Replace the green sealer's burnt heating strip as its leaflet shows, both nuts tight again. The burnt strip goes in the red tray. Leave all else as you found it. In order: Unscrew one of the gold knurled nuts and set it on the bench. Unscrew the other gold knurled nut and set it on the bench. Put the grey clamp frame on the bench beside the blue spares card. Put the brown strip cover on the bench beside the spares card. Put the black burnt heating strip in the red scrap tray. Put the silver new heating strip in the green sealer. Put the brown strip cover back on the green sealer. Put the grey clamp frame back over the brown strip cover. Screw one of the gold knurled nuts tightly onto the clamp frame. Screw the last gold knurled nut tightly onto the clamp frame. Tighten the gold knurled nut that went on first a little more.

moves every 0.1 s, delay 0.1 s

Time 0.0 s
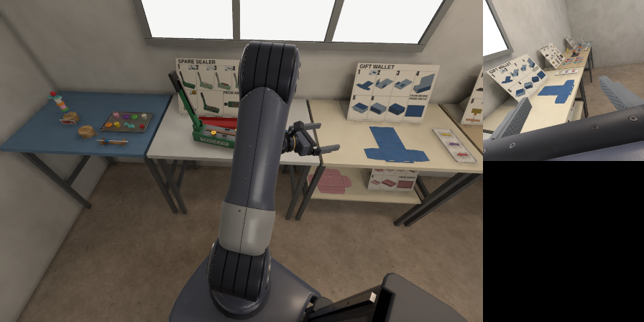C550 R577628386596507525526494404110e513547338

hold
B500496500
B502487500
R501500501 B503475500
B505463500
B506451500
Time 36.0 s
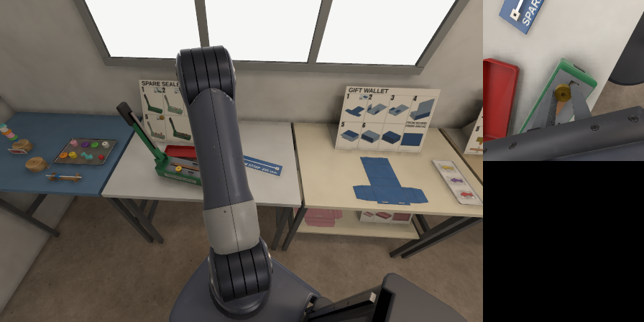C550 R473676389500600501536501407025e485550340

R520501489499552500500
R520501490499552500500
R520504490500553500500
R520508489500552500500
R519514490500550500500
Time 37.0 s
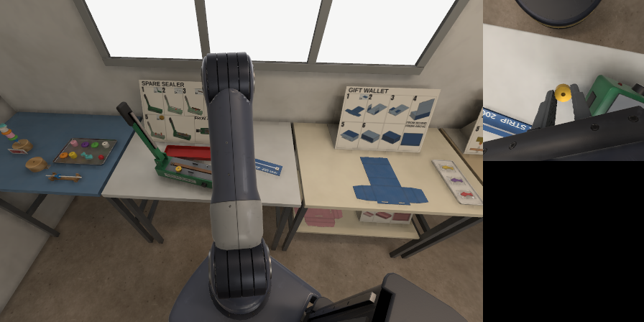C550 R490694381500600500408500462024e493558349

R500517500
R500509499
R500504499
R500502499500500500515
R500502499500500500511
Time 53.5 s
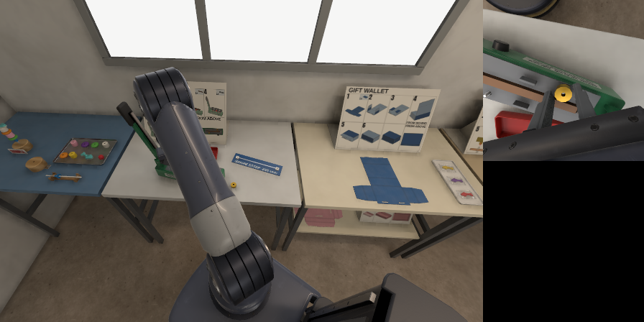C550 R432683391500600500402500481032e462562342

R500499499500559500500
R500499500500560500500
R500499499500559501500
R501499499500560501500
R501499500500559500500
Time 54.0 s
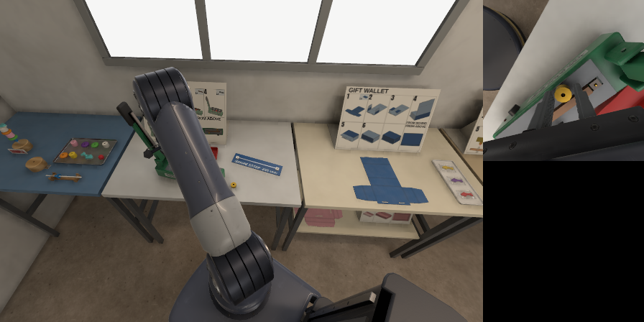C550 R432682391500600500440500580032e462561342

R501500500500559500500
R500500499500559500500
R501499499500560500500
R500499500501556500481
R501499500501535500500
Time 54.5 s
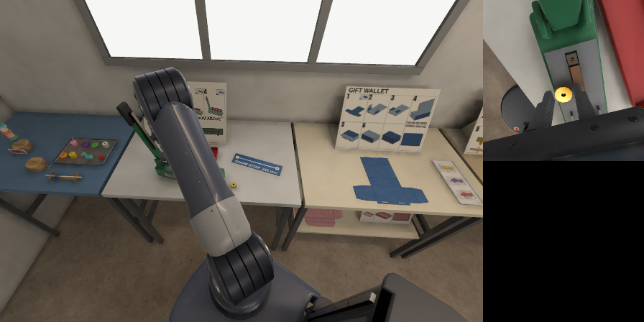C550 R432682391500600500543500590029e462562342

hold
hold
R501499499500496500500
R501499499500475500500
R501499499500453500500
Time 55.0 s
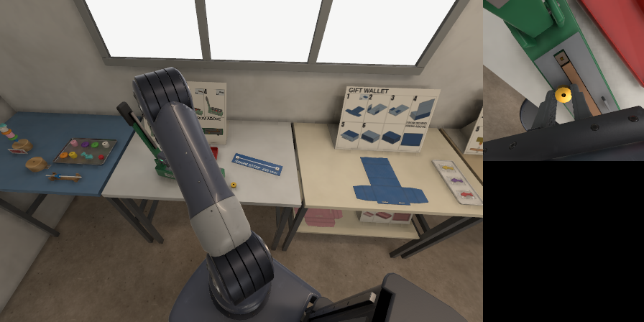C550 R432683391500600501538499592024e462561342

R501499499500443500500
R501499500500442500500
R501499500500441500500
R501499500500441500500
R501499500500440499500
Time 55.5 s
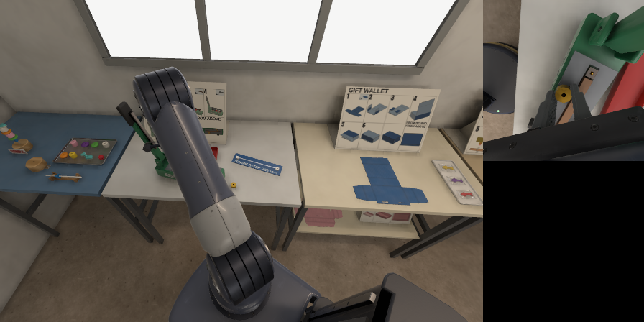C550 R432682390499600500435499576024e462561342

R501500500500442499500
R501500500500441500500
R501500500500441500500
R500500500500441500500
R500500500501440500500
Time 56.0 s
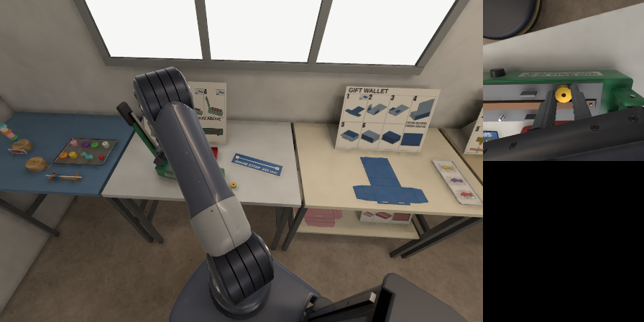C550 R432682390499600500403499476024e462561342

R500500500501441500500
R500500500501441499500
R500500500500441499500
R500500500500442499500
R500500500500441500500
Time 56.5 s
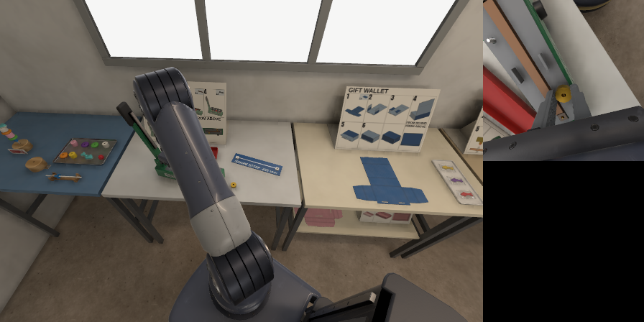C550 R432682390500600500478500402024e462562342

R500500500500441500500
R500500500500440500500
R500500500500440500500
R500500499500442500500
R500500499500441500500
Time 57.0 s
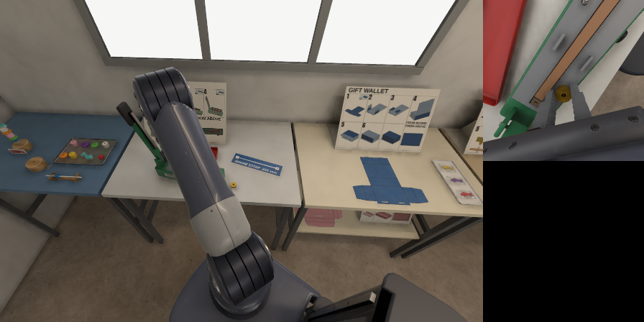C550 R432682391500600500577500436024e462562342

R500500499500440500500
R500500499500444500500
R500500499500466500500
R500500499500487500515
R500500499500498500508
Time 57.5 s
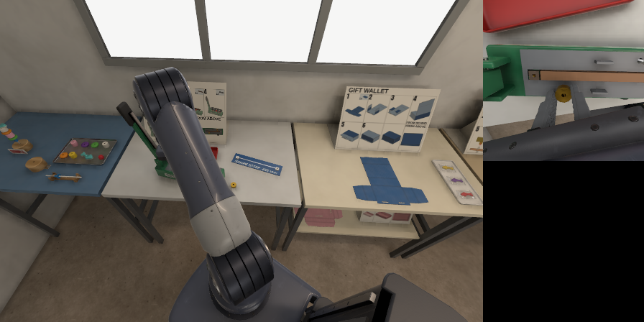C550 R432682391500600500600500507026e462562342

hold
hold
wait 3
R501499500500525500500
R501499500500549500500
R501500499500559500500
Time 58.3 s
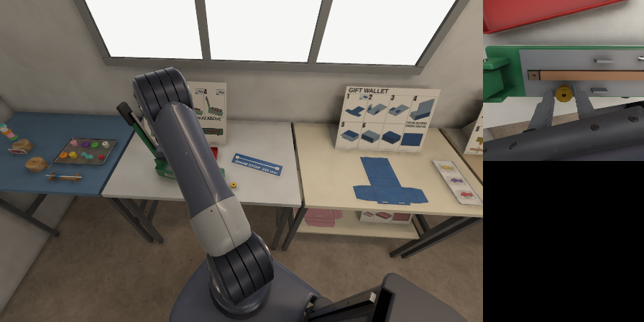C550 R432682391500600500598500482032e462562342

R501500499500559501500
R500499499500558501500
R500499500500559500500
R501499500500559500500
R501499499500559500500
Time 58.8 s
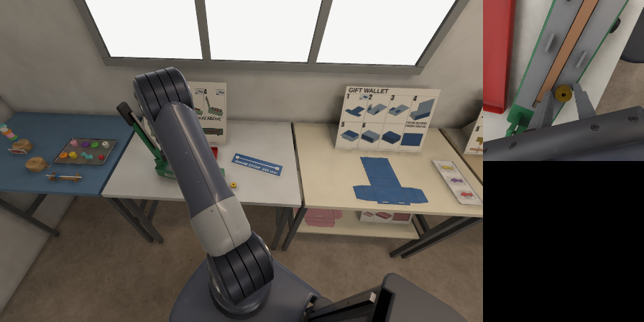C550 R432683391500600500528500404032e462562342

R501499499500560500500
R500500499500560500500
R500500500500558501500
R500499500500559501500
R501499499500559500500
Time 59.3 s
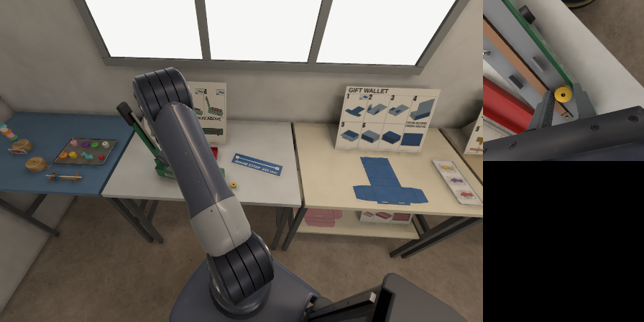C550 R432683391500600500434500425032e462562342

R501499499500560500500
R501499499500558501500
R501499500500559501500
R501500500500559500500
R500500499500560500500
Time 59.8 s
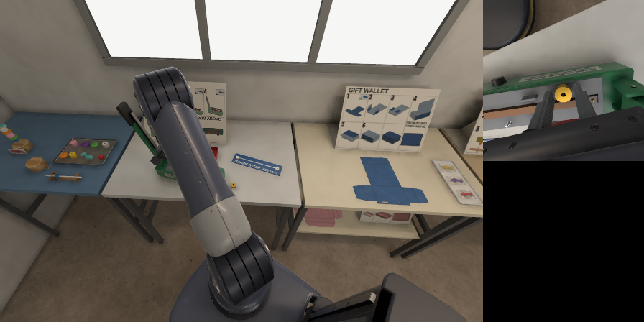C550 R432682391500600500407500536032e462562342

R500499499500559501500
R501499500500559501500
R501499500500560500500
R500499499500558500500
R500499499500558500500
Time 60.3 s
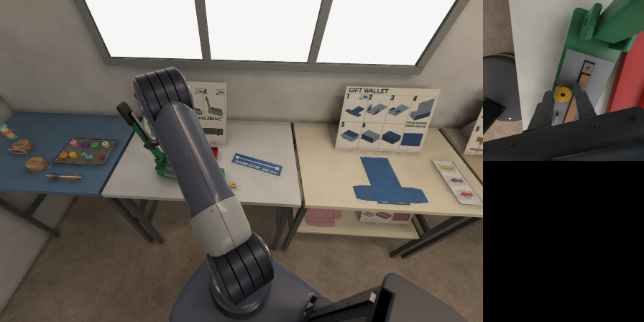C550 R432682391500600500490500600032e462562342

R501500499500556501481
R501500500500535501500
hold
hold
R500499500500496500500
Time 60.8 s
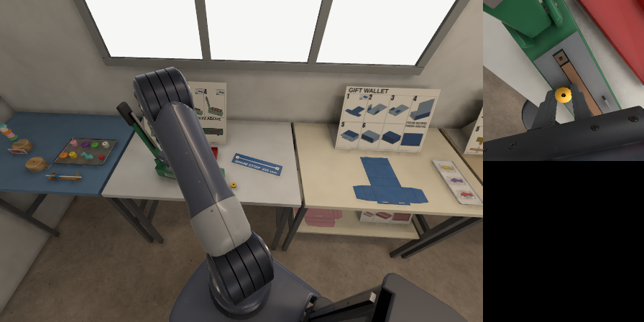C550 R432683391500600500552500585024e462562342

R500499500500475500500
R500499500500453500500
R501499500501444500500
R501499500501441500500
R501499500501441500500
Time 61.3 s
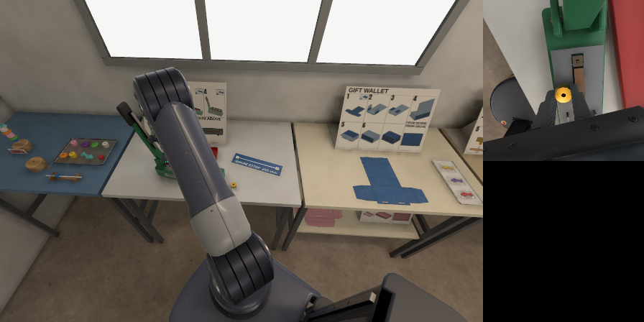C550 R432683391499600500485500599024e462562342

R501499500501442499500
R501499500501440499500
R500499500500441500500
R500499500500441500500
R500499500500440500500
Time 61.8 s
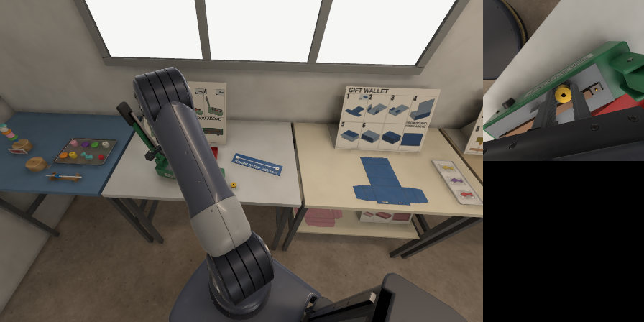C550 R432683391500600500405500532024e462562342

R500499500500440500500
R500499500501441500500
R500499500501440500500
R500499500500441500500
R500499500500440500500
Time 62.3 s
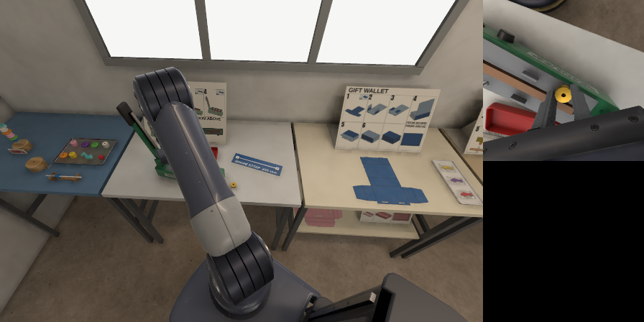C550 R432682390500600500429500429024e462562342

R500499500501440500500
R500499500501440500500
R500500500501440500500
R500500500501442500500
R500500500501441500500
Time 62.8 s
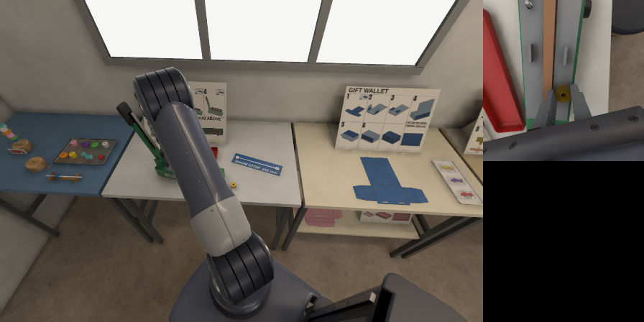C550 R432682391500600500533500406024e462562342

R500500500501441500500
R500500500501440500500
R500500500501440500500
R500500500501445500500
R500500500500465500500
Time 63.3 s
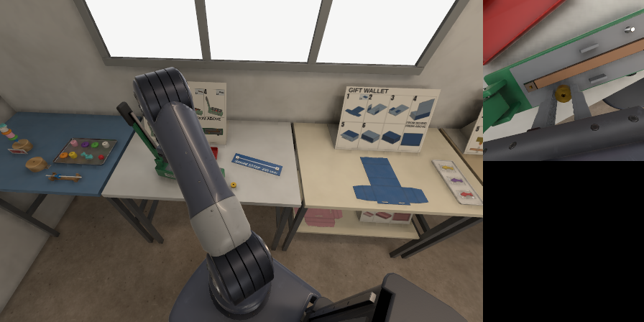C550 R432682391500600500599500486024e462562342

R500500499500487500515
R500500499500498500508
hold
R501499500
R501499500
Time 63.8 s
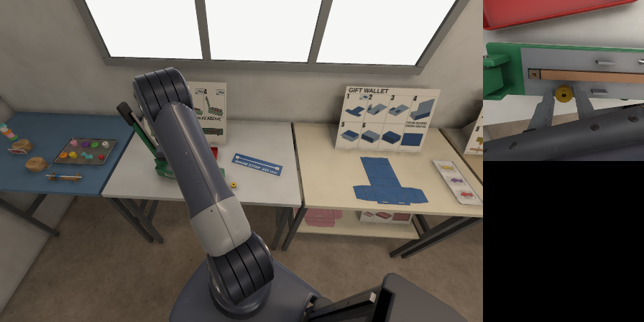C550 R432682391500600500600500507032e462562342

hold
hold
R501499499500525500500
R501499499500549500500
R501499500501558501500
R500500500501559501500
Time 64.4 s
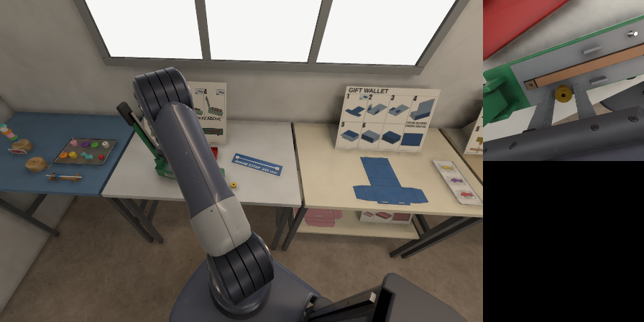C550 R432682391500600500588500452032e462561342

R500500499500560500500
R501499499499558500500
R501499499500559500500
R501499500500559500500
R500499499500559501500
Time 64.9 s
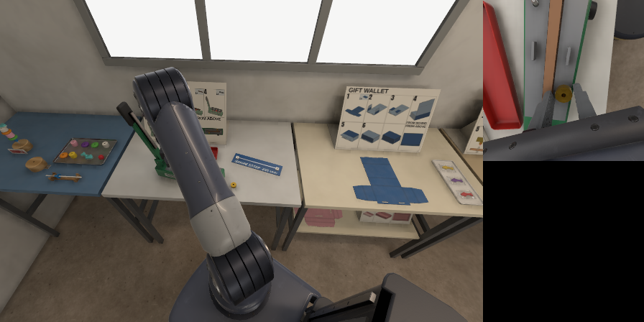C550 R432682391500600500495500400032e462562342

R500499500500560501500
R501499499500559500500
R501500499500558500500
R500500499500558501500
R500500500500559501500
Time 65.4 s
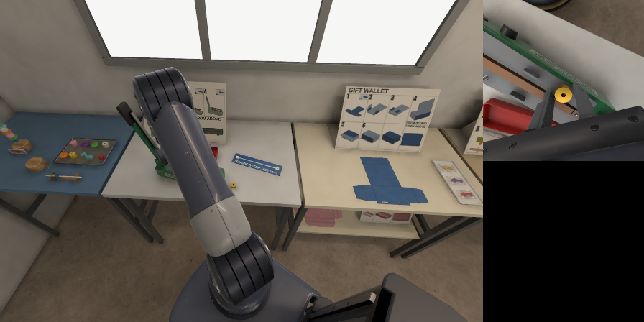C550 R432683390500600500408500460032e462562342

R501499500500559500500
R501499499500559500500
R500499499500560501500
R500499500500559501500
R501499500500559500500
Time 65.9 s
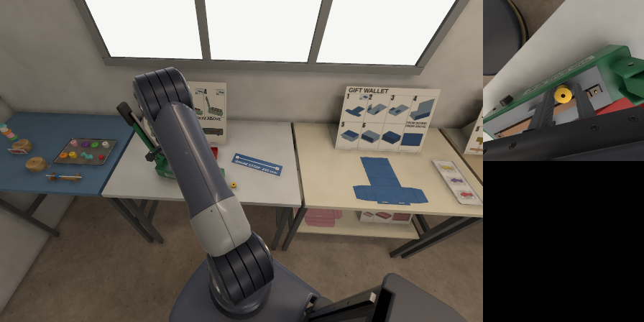C550 R432682391500600500423499564032e462562342

R501500499500560500500
R501500499500559501500
R501499499500558501500
R501499500500559500500
R500499500500555500481
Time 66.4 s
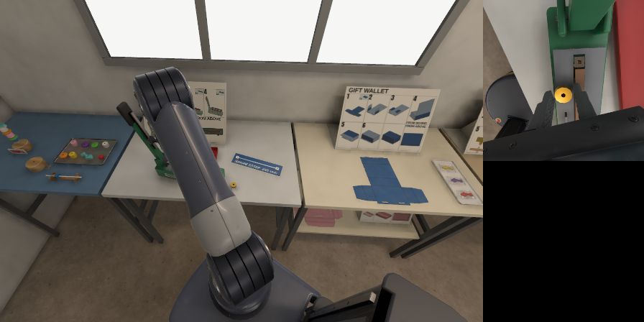C550 R432682391500600500513500599032e462561342

R500499499500534500500
R500499499500513500500
hold
R501499500500496500500
R501499500500475500500
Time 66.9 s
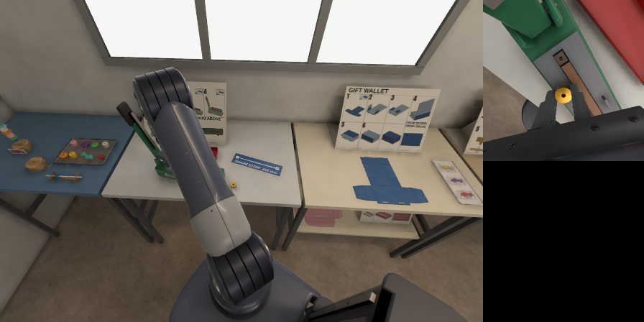C550 R432683391500600500550500586024e462562342

R501499500500453500500
R501499500500442500500
R501499500501442500500
R501499500501442500500
R501499500500442500500
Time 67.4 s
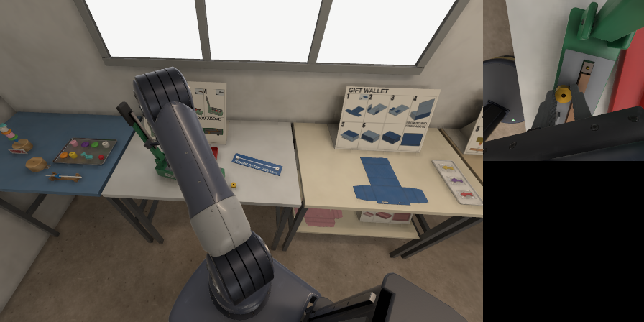C550 R432683391500600500455500589024e462561342

R501499500500440500500
R501499500501441500500
R501499500501440500500
R500499500501441499500
R500499500501441499500
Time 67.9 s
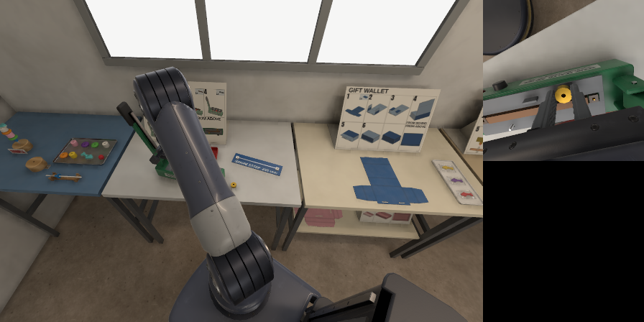C550 R432682390500600500400500499024e462561342

R500499500500441500500
R500499500500440500500
R500499500500441500500
R500500500500441500500
R500500500501440500500
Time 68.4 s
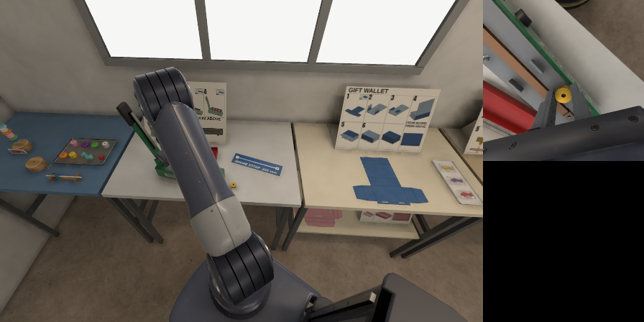C550 R432682390500600500457500410024e462562342

R500500500501441500500
R500500500500442500500
R500500500501440500500
R500500500501440500500
R500500500501441500500
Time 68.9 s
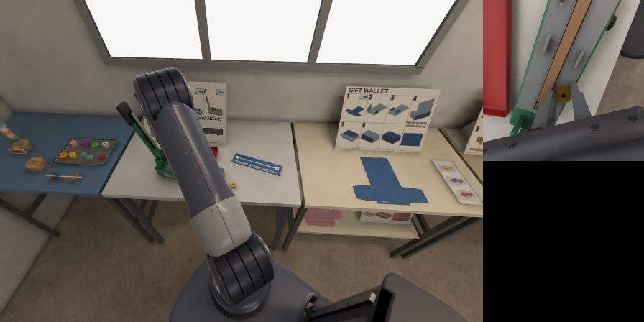C550 R432682391500600500562500422024e462562342

R500500499500442500500
R500500499500441500500
R500500499501445500500
R501500499501465500500
hold
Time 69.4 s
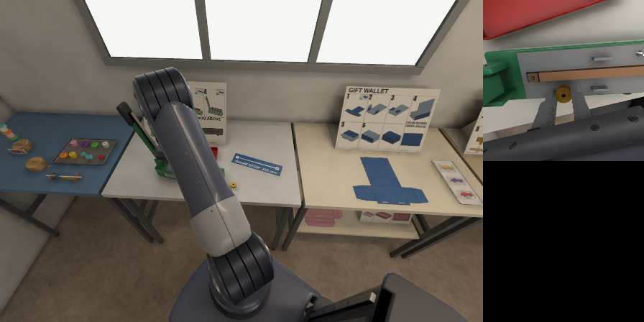C550 R432682391500600501600500506024e462561342

R501497499
R501495499
hold
hold
R500499500
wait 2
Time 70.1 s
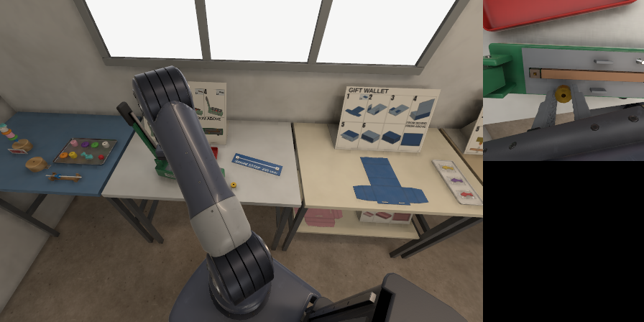C550 R432681391500600501600500507024e462561342

R501494499
R501489499
R501486500
R501487500499500500500
R501492499
R500497499
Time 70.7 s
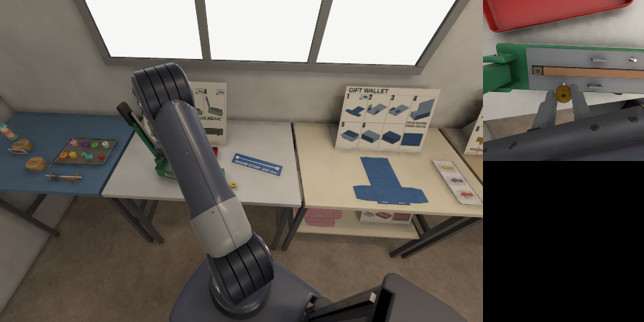C550 R432676391500600500600500507024e464558340

hold
hold
R494499495500510500500
R485499490500522500500
R475501483500535500500
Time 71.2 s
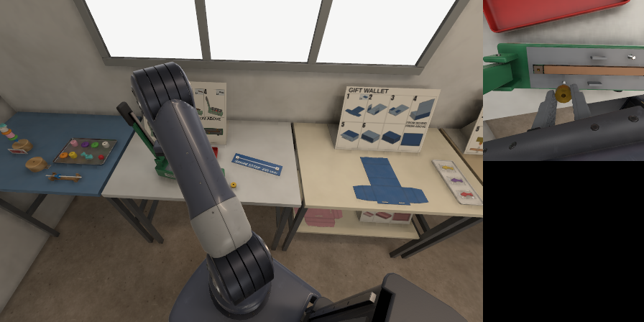C550 R430676389500600500600500496024e462558339

R468503480500546500500
R462506480500553500500
R459509482500557500500
R458515488500557500500
R457520494500555501500
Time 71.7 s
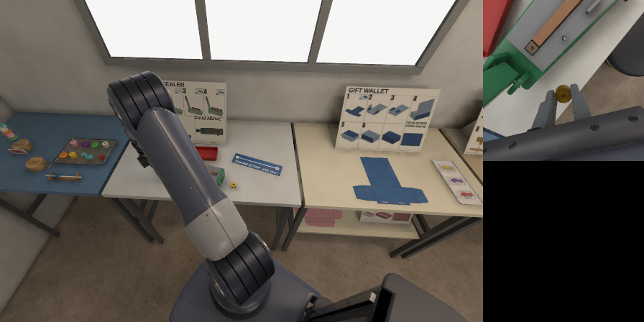C550 R410679380501600500558500418024e450564335

R458527500500553501500
R462531504500548501500
R474530504500533501500
R485527502500520501500
R495519501501509500500
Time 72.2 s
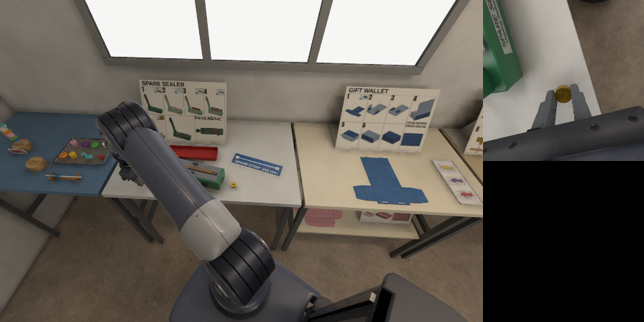C550 R392695380500600499481499402024e438582338

R499512500
R501505500
R501501500500500501514
R501501500500500501512
R501501500500500500500
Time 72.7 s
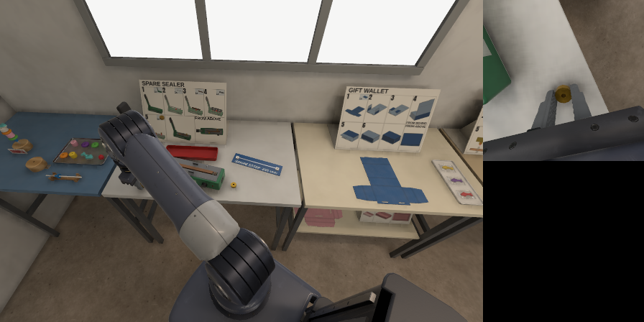C550 R390699380500600500476500403030e437584339

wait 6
R501499500
hold
hold
R502490500
R504478499500504501500
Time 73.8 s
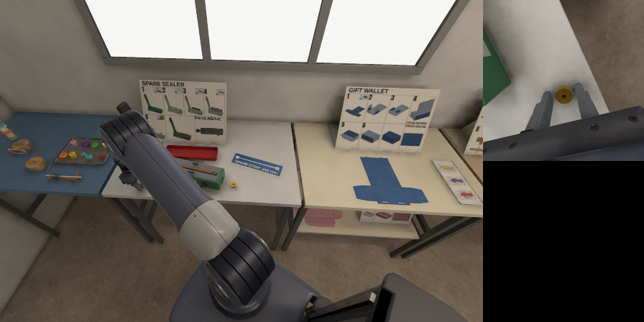C550 R391699380500600500476500403036e437584338

R512468496501518505500
R522464494501533510536
R531466494499543513500
R534473495497549515500
R534480499494552517500
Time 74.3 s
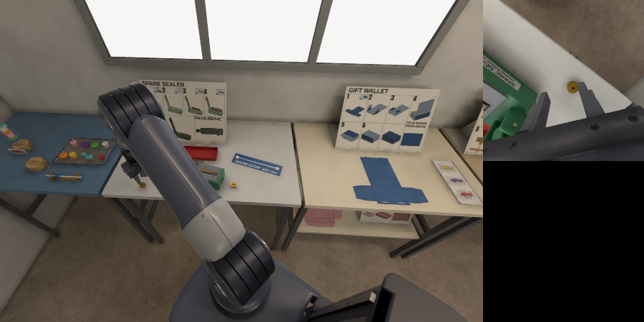C550 R403681378482598505424489436055e452561334

R534486504491551518500
R534491507488549518500
R533493509486549519500
R533493510483548520500
R533494511481546520500
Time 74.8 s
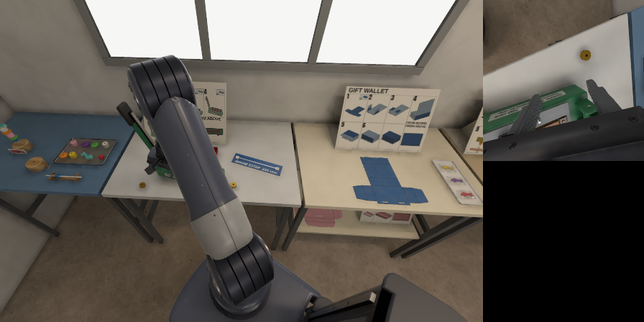C550 R421676382456589511415455528072e469552337

R533495511478546521500
R533495512476544523500
R532495513474542523500
R532496513472540523500
R529497511472535522500
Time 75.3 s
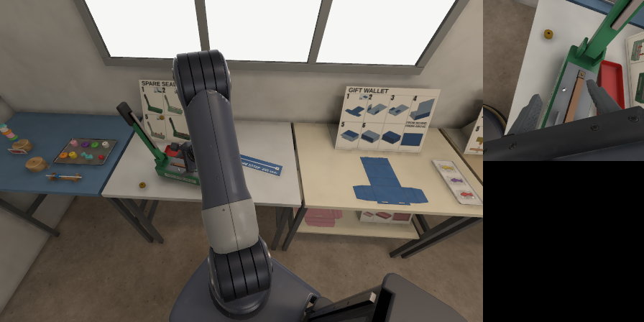C550 R438674389434573518487466593072e485554345

R527497510474530521500
R519497508481521515500
R512498505487513510500
R506499502493506505500
R502500500
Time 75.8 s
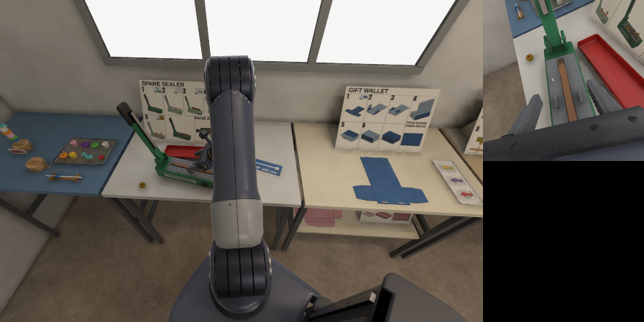C550 R447673393424562521527500596072e495558350

hold
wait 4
R499500499
hold
hold
hold
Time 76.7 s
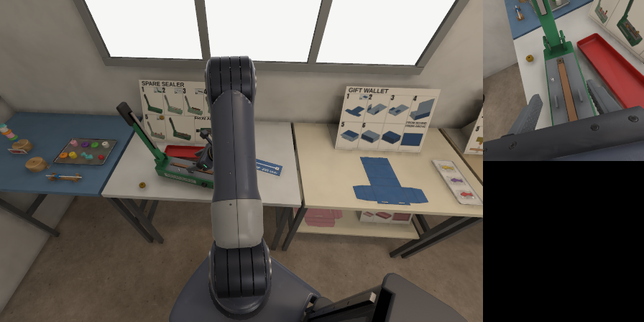C550 R447673393424562521527500596072e495558350

R497506501500500500492
R494512501
R494516501500500501500
R497516501
R499514500
R500509499
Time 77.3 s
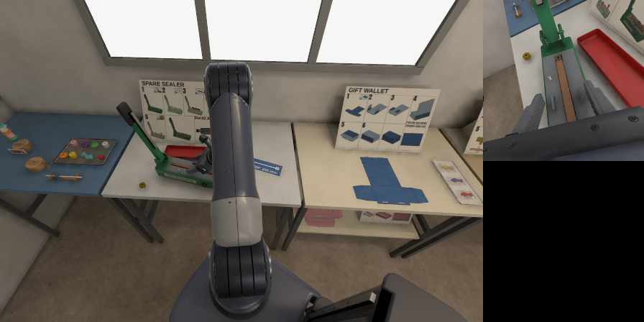C550 R445680393424561521527500596064e493565355

hold
R501501500
R500500500
R500500499500500500474
R500499499
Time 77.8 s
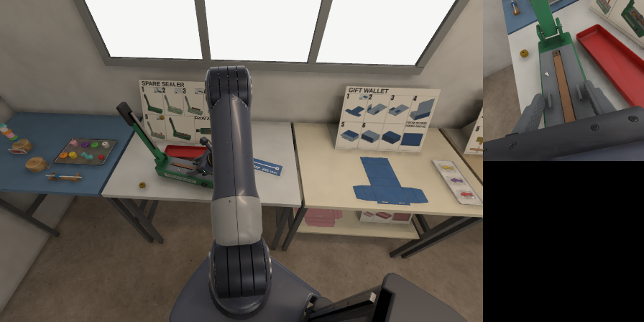C550 R445682393424561521527500596064e493566355

hold
hold
hold
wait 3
R500494500
R500488500
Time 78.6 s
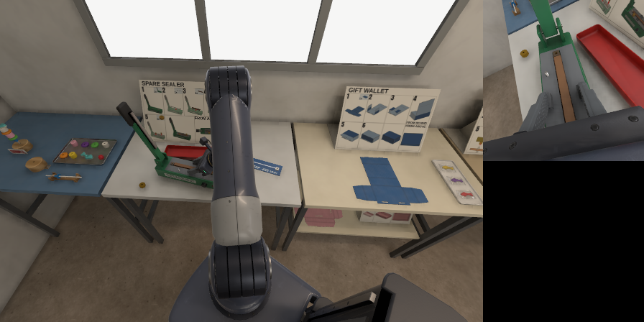C550 R445682393424561521527500596049e493565355

R500486499
R501486499
R501491499
hold
hold
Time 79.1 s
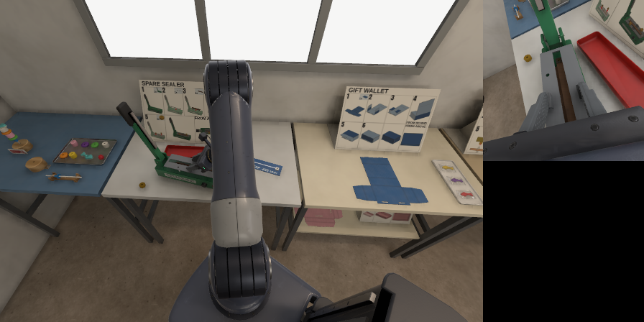C550 R445676393424561521527500596049e493561352

hold
R509499502
R520499506
R534499511
R544500515
R550500517
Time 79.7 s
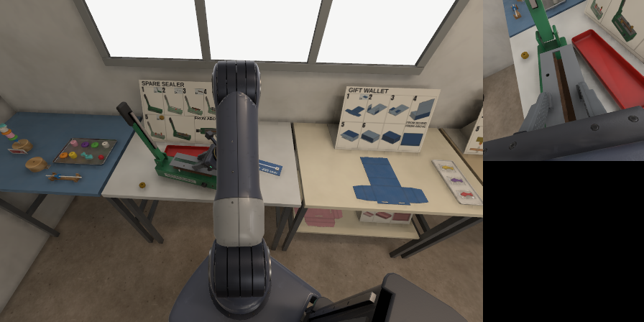C550 R453676396424561521527500596049e499562353

R552501519
R551501520
R551501521
R550502522
R548503524
